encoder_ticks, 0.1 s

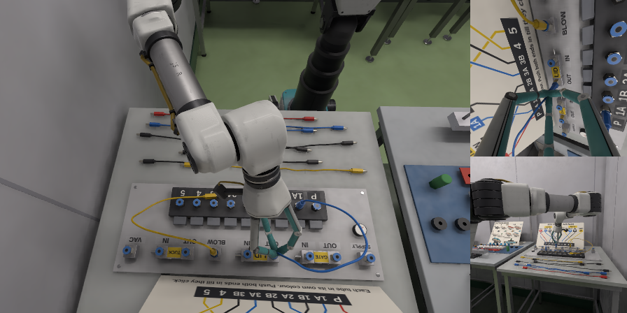R joints 94 60 -95 84 -93 54 67, 715 -303 90, 49 16 -86, -68 69 -25, 0, tips 0 -4 199, 3 3 198, -4 3 200. Torso joints 310. Base. Camera 762 -381 654, -43 0 -90, 3 100 -1
3120,2730,964,2999,993,2665,2807,0,0,-4,199,3,3,198,-4,3,200,310,0,0,2048

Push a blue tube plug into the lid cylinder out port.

3113,2728,961,2994,992,2660,2805,49,0,24,186,-28,-16,180,31,-18,178,309,0,0,2048
